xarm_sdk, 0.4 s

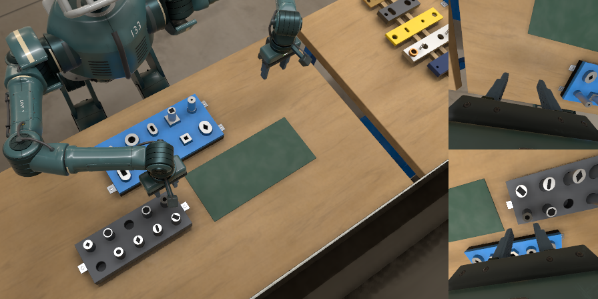R 507 -73 121, 0 1 -100, 1 -100 -1, 42. L 360 379 157, 0 0 -100, 1 -100 0, 60. Base. Camera 882 -210 1253, -31 27 -91, 53 84 6
right.set_servo_cartesian([506.7, -72.8, 120.6, -179.7, -0.1, 0.8])
right.set_gripper_position(325)
left.set_servo_cartesian([359.6, 379.2, 156.7, 179.8, 0.2, 0.8])
left.set_gripper_position(460)
base.move(0.0, 0.0, 0.0)

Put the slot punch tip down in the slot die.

right.set_servo_cartesian([563.7, -126.8, 116.8, -179.7, -0.3, 0.8])
left.set_servo_cartesian([359.9, 379.0, 156.7, 179.8, 0.2, 0.8])
base.move(-0.2, 0.1, 0.0)
